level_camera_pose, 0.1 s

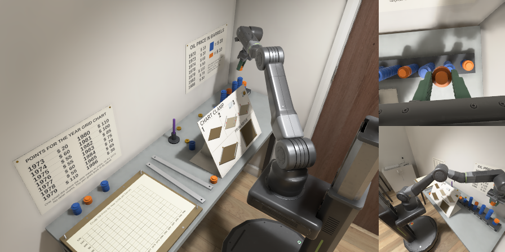R 313 789 1563, -21 96 15, 60 0 80, 32. Base. Camera 1011, 0 62 78, 100 -1 0
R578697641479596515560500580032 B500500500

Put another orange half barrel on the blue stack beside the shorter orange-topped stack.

R581700643479596516560500580001
